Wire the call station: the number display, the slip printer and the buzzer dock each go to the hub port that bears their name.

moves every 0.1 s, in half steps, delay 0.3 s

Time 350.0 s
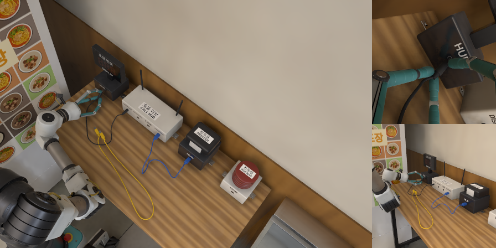C559 R432829471555539574581453465018t500494700i527516700m493504699e442807343

hold
hold
R496494499t500500499
R494492500
R494488500m500500501
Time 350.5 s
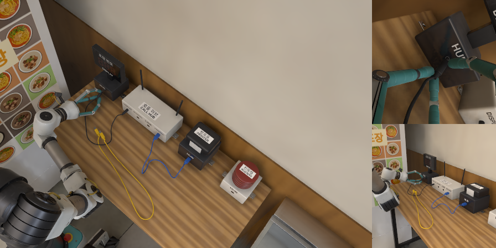C559 R432828471556539573580453463018t500494700i527516700m493504699e440807344

R493488502t500500501
R492488504
R492488504
R493492502m500500499
hold
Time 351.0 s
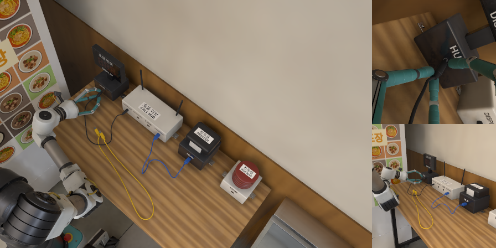C559 R431826471556539573580453463018t500493699i527516700m492504700e440807344

hold
hold
R498498499
R500498500
hold
hold
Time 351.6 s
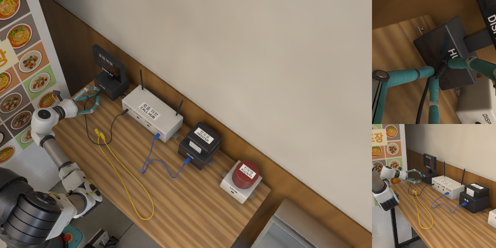C559 R431825472556539573580453463018t500493700i527516700m492504699e439807345

hold
Ri493496500
hold
Ri493496500
Ri493496500
hold
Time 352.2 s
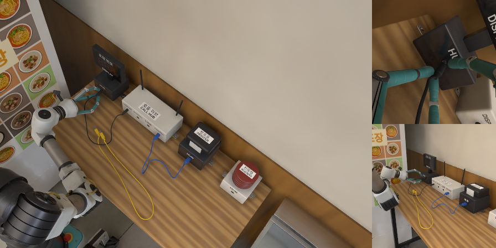C559 R431825472556539573580453463017t500493700i526515700m492504699e439807345

hold
Rm501500500
Ri498499499
Ri497498498m502501501
Ri496498498m503501501
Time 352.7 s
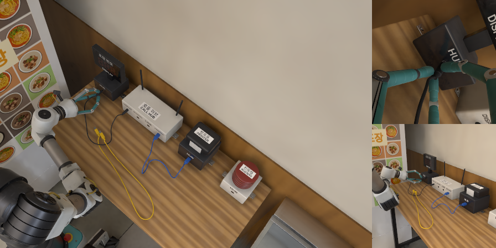C559 R431825472556539573580453463010t500493700i516509700m492504699e439807345

Rm504501500
Rt500501499m504500499
Ri499499500m504498498
Ri500500501m502498498
Ri501501501m499498498
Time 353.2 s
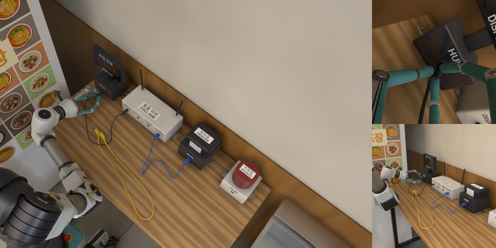C559 R431825472556539573580453463008t500493700i514508699m493506701e439807345

hold
hold
Rt500500501m499501502
R496498499503500499500m500502503
R495498496508500494500
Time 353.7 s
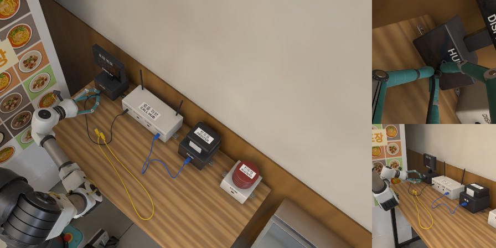C559 R431825472556539573580453463009t500494699i515509700m493504699e439807345

R493498496513500487500m501500500
R491496495518502485500m501499499
R492496497517502487500t500500499m501499498
R492496497511502491500m501499497
hold
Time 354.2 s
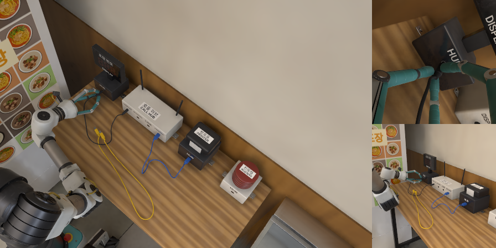C559 R431825472557535574579452462010t500493700i515509700m492505701e440807344

Rm501499498
R498498499
Rm501500501
Ri496497500m502500502
Ri493496500m504500502
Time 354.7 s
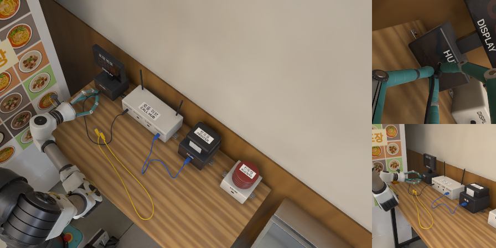C559 R430824471560526576576451457009t500493699i515509700m492504698e439807344

Ri493496501m504500502
Ri493496500m504501500
Rt500502500i491496499m504501498
Ri490496498m502502497
Rt500503500m501503498
